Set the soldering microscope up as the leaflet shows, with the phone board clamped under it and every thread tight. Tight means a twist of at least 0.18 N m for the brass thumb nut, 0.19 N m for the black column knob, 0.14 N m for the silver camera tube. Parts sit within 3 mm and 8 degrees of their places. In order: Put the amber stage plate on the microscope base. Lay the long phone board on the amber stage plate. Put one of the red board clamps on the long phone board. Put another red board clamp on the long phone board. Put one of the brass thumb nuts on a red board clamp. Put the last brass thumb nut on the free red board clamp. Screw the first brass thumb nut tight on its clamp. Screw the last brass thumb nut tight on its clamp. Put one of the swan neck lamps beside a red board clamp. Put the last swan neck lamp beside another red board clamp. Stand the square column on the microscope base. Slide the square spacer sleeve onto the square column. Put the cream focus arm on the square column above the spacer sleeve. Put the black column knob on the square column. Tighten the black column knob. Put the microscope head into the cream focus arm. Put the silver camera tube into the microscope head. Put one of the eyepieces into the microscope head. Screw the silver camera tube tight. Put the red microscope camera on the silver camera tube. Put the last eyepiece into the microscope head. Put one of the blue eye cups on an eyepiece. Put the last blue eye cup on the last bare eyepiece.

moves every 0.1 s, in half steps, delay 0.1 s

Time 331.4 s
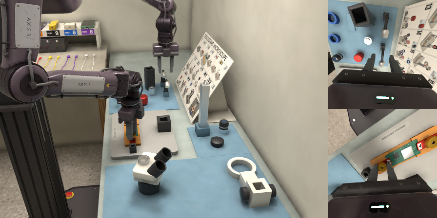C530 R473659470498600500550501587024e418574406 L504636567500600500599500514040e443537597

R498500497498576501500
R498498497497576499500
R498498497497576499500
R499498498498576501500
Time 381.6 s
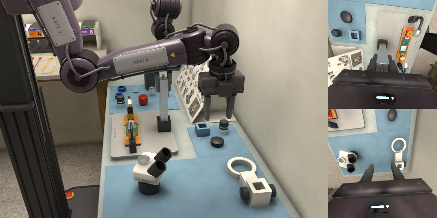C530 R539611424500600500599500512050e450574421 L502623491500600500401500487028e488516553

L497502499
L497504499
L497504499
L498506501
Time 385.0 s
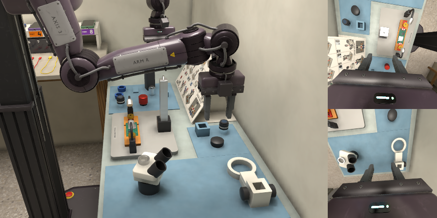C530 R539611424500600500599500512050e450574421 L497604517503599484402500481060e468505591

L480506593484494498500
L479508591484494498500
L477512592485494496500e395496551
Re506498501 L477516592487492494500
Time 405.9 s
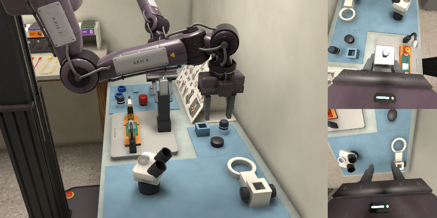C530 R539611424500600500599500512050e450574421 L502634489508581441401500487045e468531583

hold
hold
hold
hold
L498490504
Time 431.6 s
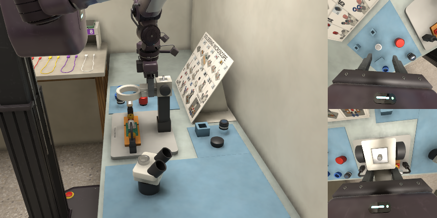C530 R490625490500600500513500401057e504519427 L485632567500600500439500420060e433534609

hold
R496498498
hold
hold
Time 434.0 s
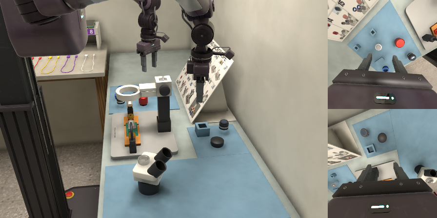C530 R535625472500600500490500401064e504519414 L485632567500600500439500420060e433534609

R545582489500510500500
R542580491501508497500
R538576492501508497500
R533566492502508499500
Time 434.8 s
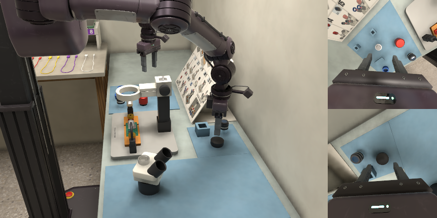C530 R550652470500600500479500402064e505540426 L485632567500600500439500420060e433534609

hold
R499496498
hold
hold
R499506498500500500496
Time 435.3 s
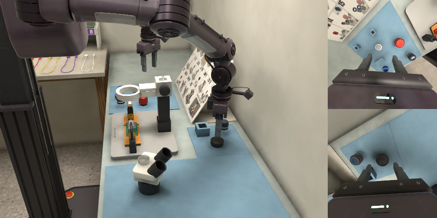C530 R550652470500600500479500402064e505541426 L485632567500600500439500420060e433534609

R498516497
R498524497
R501528497502500499506
R501530497
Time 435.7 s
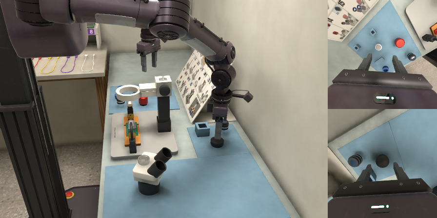C530 R551657470500600500479500402060e504545427 L485632567500600500439500420060e433534609

R498532497500502500500
R497532499
R497532499e487538523
R499524498
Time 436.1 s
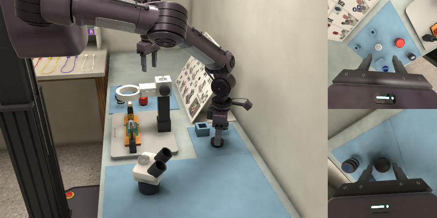C530 R551664470500600500478500402060e503551431 L485632567500600500439500420060e433534609

R497514495
R498506497
hold
hold
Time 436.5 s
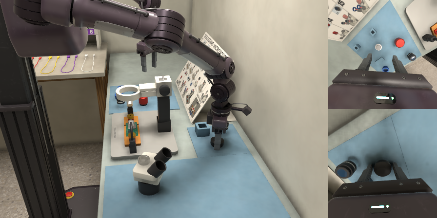C530 R551667470500600500478500402060e502553432 L485632567500600500439500420060e433534609

hold
hold
R496496498500500500503
R493496497500500500468
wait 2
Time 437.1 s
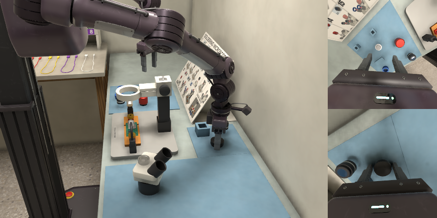C530 R550667470500600500478500402060e502553432 L485632567500600500439500420060e433534609

hold
hold
hold
hold
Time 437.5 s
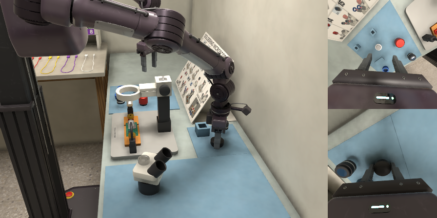C530 R550667470500600500478500402046e502553432 L485632567500600500439500420060e433534609

hold
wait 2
R496488498
R494474499
R496458498
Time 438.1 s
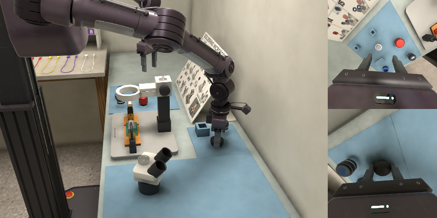C530 R550663470500600500478500402046e503551430 L485632567500600500439500420060e433534609

R496444498
R494432499
R491424504501498502500
R478416507501494502500
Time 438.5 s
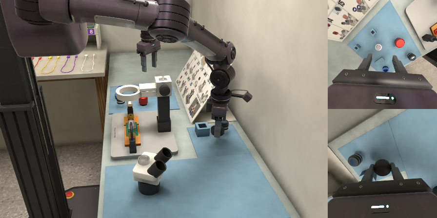C530 R549648471500600501479501402046e505541423 L485632567500600500439500420060e433534609

R465412509500490500500
R457410512500488500500
R453410512498488501500
R453410512498488501500
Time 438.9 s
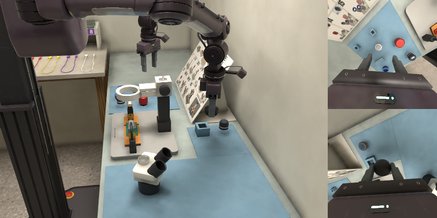C530 R541630473501600500487500401046e505529416 L485632567500600500439500420060e433534609

R452412515501488502500
R453412517501488502500e493446493
R452414515498488501500e491432504
R444430521498488501500
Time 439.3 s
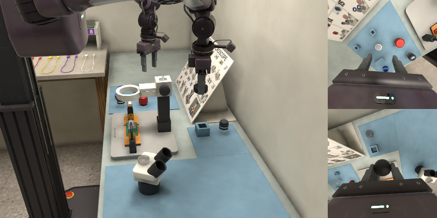C530 R529609478501600500498500400046e503516413 L485632567499600500439500420060e433533609

R432448528501486502500e489452512
R422466535501484502500e490456524
R419480540500484500500
R419490540500486500500
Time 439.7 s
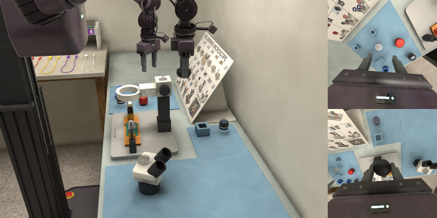C530 R515603485500600500508500400046e501507416 L485632567500600500439500420060e433533609

R427498532500490500500
R447508521501494502500
R467514512
R482510505
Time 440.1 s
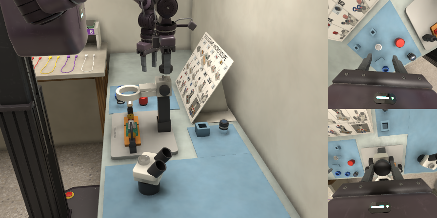C530 R502604491500600500513500401046e502509421 L485632567500600500439500420060e433533609

R489506502
R494502499
hold
hold
hold
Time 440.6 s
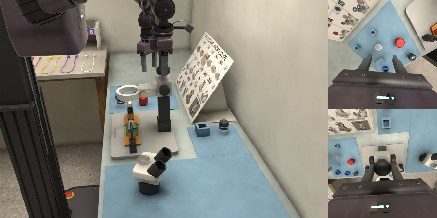C530 R502605491500600501513501401046e502509422 L485632567500600500439500420060e433533609

hold
R498500497
R497502495499500498500
R495504496
hold
R499502498
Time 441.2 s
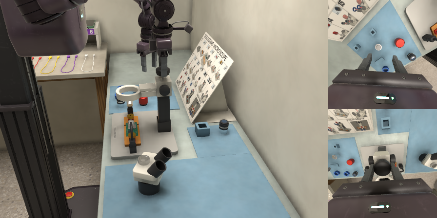C530 R501606491500600500513500401046e502509422 L485632567500600500439500420060e433533609

R499504498
R499504498
R499502498
R499502498
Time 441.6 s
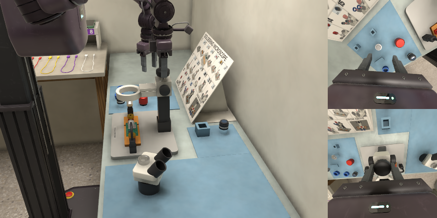C530 R501607491500600500513500401046e502510422 L485632567500600500439500420060e433533609

R499502498
R498502497
R498502497
R498502497
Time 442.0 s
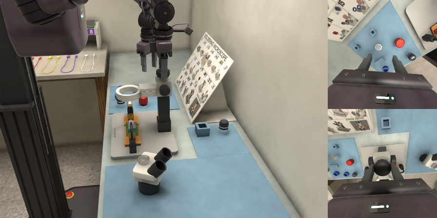C530 R501608491500600500513500401046e503511422 L485632567500600500439500420060e433533609

R498502497
R498502497e499496506
R498502497
R498502497
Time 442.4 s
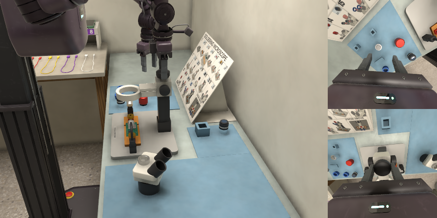C530 R501609491500600500513500401046e502510423 L485632567500600500439500420060e433533609

R498502497
R498502497
R498502497
R499502498
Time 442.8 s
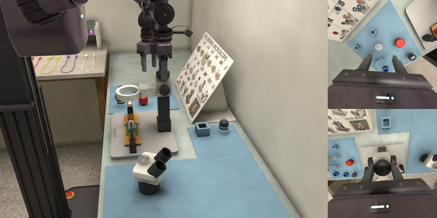C530 R501609491500600500513500401046e503510423 L485632567500600500439500420060e433533609

R499502498
R498502497
R498504497
R499498498
R498498497
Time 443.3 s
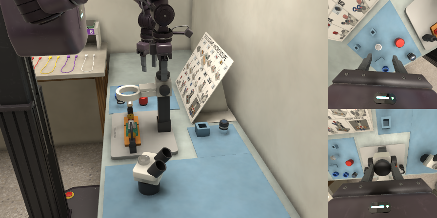C530 R502609491500600500513500401046e503511423 L485632567500600500439500420060e433533609

hold
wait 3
R498498497500500500504
hold
hold
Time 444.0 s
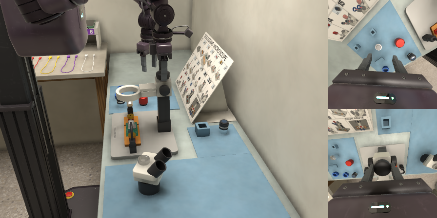C530 R501609491500600500513500401046e503511423 L485632567500600500439500420060e433533609

hold
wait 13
R498498497500504500500
R498498497500514500500
R498498497500524500500
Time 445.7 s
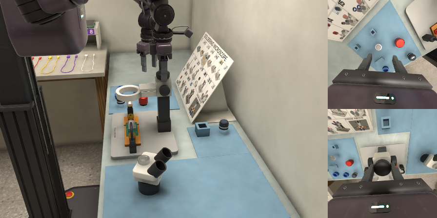C530 R501609491500600500508500400047e503511423 L485632567500600500439500420060e433533609

R498498497500530500500
R498498497500530500500
R498498497500530500500
R498498497500530500500
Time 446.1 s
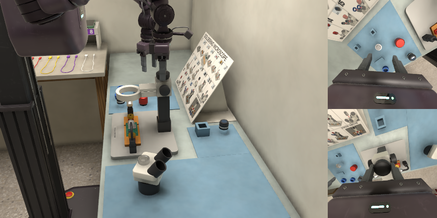C530 R501609491500600500489500401047e503513422 L485632567500600500439500420060e433533609

R498498497500530500500
R498498497500530500500
R498498497498530501500
R499498498498530501500
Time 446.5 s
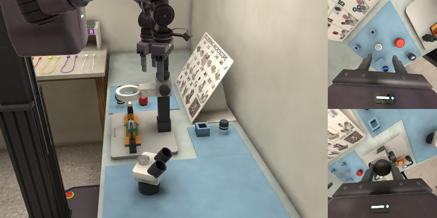C530 R501609491500600500466500406047e504515421 L485632567500600500439500420060e433533609

R498498497500530500500
R498498497500530500500
R498498497500530500500
R498498497500530500500
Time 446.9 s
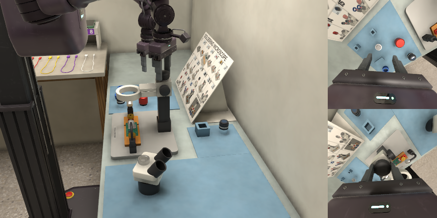C530 R502609491500600501442500418047e504517421 L485632567500600500439500420060e433533609

R498498497500530500500
R498498497500530500500
R498498497498530501500
R498498497498526501500
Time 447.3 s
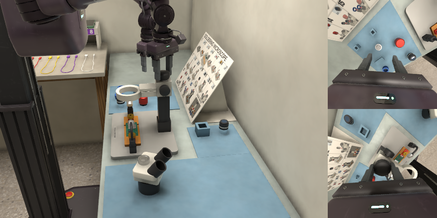C530 R501609491500600501427500432047e504519420 L485632567500600500439500420060e433533609

R498498497500514500500
hold
hold
R498498497499508498500
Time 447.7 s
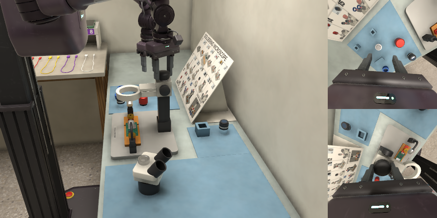C530 R502609491500600501421500439047e504519420 L485632567500600500439500420060e433533609

R498498497500532500500
R498498497498556501500
R498498497500566500500
R498498497500568500500
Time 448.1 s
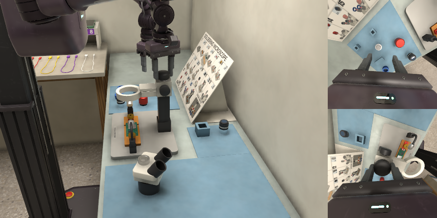C530 R501610491500600500404501471047e505522420 L485632567500600500439500420060e433533609

R498498497500568500500
R498498497500568500500
R498498497500568500500
R498498497500566500500
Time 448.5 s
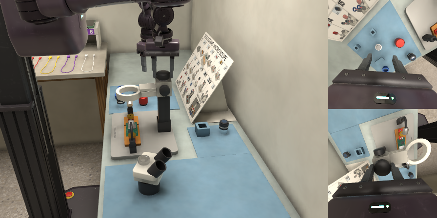C530 R501610491500600500403500524047e505525419 L485632567500600500439500420060e433533609

R498498497500566500500
R498498497500568500500
R498498497500568500500
R498498497500560500500
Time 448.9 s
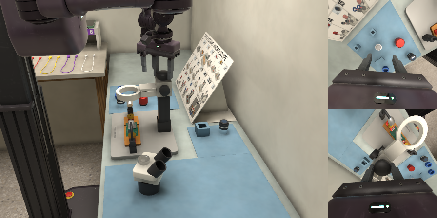C530 R501610491500600500423500564047e505529419 L485632567500600500439500420060e433533609

R498498497500536500500
hold
hold
R498498497500500500524
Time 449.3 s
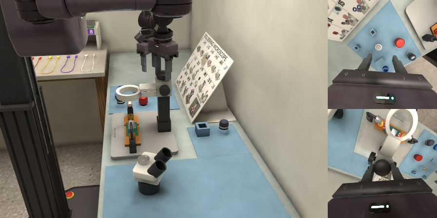C530 R501610491500600500439500579047e505529419 L485632567500600500439500420060e433533609

hold
hold
hold
hold
hold
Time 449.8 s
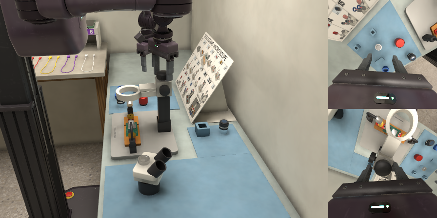C530 R501609491500600500439500579071e505529419 L485632567500600500439500420060e433533609

hold
hold
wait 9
R499500498500494500500
R499500498500472500500
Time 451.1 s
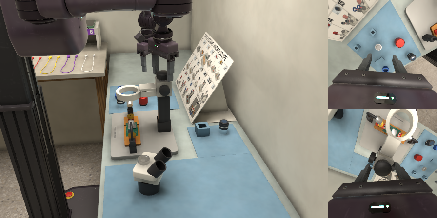C530 R501610491500600500435500576071e505529419 L485632567500600500439500420060e433533609

R497498499500450500500
R497498499500440500500
R499498498500440500500
R498498497500440500500
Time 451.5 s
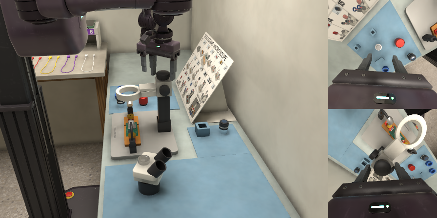C530 R501610491500600500411500546071e505528419 L485632567500600500439500420060e433533609

R498500497502440499500
R499500498502442499500
R499498498500442500500
R498498497500440500500
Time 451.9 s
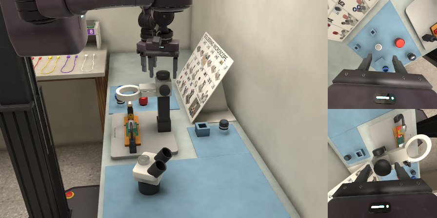C530 R501610491500600500400500501071e505526419 L485632567500600500439500420060e433533609

R498498497500440500500
R498498497500440500500
R499500498500440500500
R497500499500440500500
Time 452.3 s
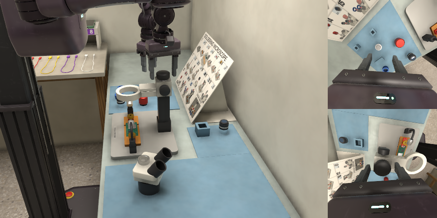C530 R501610491499600500410499456071e505524420 L485632567500600500439500420060e433533609

R496498498500440500500
R498498497500440500500
R499498498500440500500
R499498498502442499500
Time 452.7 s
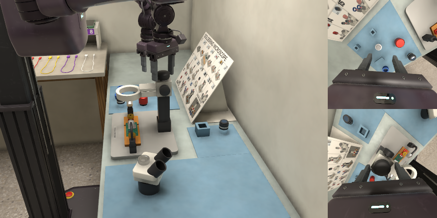C530 R501609491499600500445499417071e505522421 L485632567500600500439500420060e433533609

R499500498502442499500
R499500496500440500500
R498498497500440500500
R499498498500440500500
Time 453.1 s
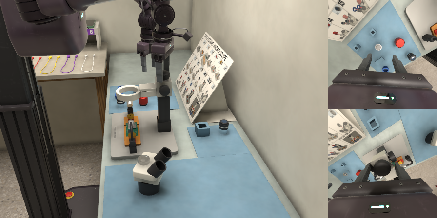C530 R501610491499600500488500401071e505520421 L485632567500600500439500420060e433533609

R499498498500440500500
R499498498500442500500
R496500498500442500500
R496500498502440499500
